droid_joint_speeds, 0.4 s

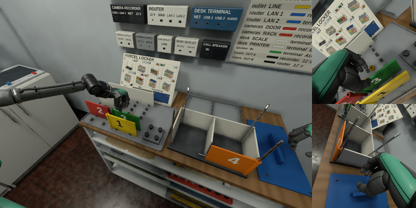R joints 47 81 -53 89 116 -63 -64, 448 -400 192, 0 0 -100, 50 87 0, 25, tips 15 27 124, 21 67 126, 4 67 125, -12 67 122, -27 70 109. L joints 78 73 -93 102 67 -40 26, 517 317 159, 0 0 -100, -97 23 0, 25, tips 15 -27 124, 21 -67 125, 4 -67 125, -12 -68 122, -27 -69 109. Torso joints 349. Base. Head 15 40. Camera 97 23 613, 72 20 -67, 27 -96 -1

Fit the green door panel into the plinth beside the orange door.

[0.00, 0.00, 0.00, 0.00, 0.00, 0.00, 0.00, 0.75, 0.000, 0.000, 0.000, 0.000, 0.000, 0.000, 0.000, 0.000, 0.000, 0.000, 0.000, 0.000, 0.000, 0.000, 0.000, -0.05, -0.02, -0.01, -0.03, -0.05, 0.05, 0.03, 0.74, 0.000, 0.000, 0.000, 0.000, 0.000, 0.000, 0.000, 0.000, 0.000, 0.000, 0.000, 0.000, 0.000, 0.000, 0.000, 0.000, 0.000, 0.000, 0.000, 0.00, 0.00]
